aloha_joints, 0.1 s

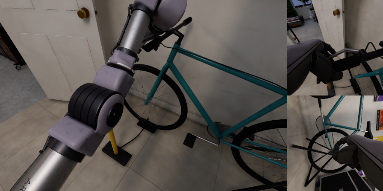R joints -30 -4 96 47 26 -90, 344 -326 314, 56 -66 -50, 81 30 50, 0, tips 33 78 95, 26 110 121, 5 41 64, -11 37 59, -27 36 54. L joints 98 -1 33 142 98 -101, 765 268 941, 45 0 -89, -8 -100 -4, 43, tips 17 -21 124, 24 -87 125, 5 -71 124, -14 -82 121, -34 -74 110. Torso joints 57. Base. Head 26 42. Camera 235 38 1177, 67 33 -67, 44 -90 0
[1.708, -0.015, 0.568, 2.485, 1.715, -1.771, 0.44, 0.017, -0.021, 0.124, 0.024, -0.087, 0.125, 0.005, -0.071, 0.124, -0.014, -0.082, 0.121, -0.034, -0.074, 0.110, -0.517, -0.061, 1.678, 0.815, 0.455, -1.569, 0.00, 0.033, 0.078, 0.095, 0.026, 0.110, 0.121, 0.005, 0.041, 0.064, -0.011, 0.037, 0.059, -0.027, 0.036, 0.054, 0.057, 0.000, 0.000, 0.000, 0.455, 0.732]

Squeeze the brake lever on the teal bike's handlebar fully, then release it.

[1.711, -0.029, 0.579, 2.491, 1.720, -1.780, 0.29, 0.016, -0.055, 0.111, 0.021, -0.052, 0.118, 0.005, -0.065, 0.123, -0.014, -0.076, 0.121, -0.034, -0.074, 0.110, -0.516, -0.053, 1.678, 0.824, 0.455, -1.572, 0.00, 0.033, 0.078, 0.095, 0.027, 0.110, 0.121, 0.005, 0.041, 0.064, -0.011, 0.037, 0.059, -0.027, 0.036, 0.054, 0.057, 0.000, 0.000, 0.000, 0.454, 0.732]
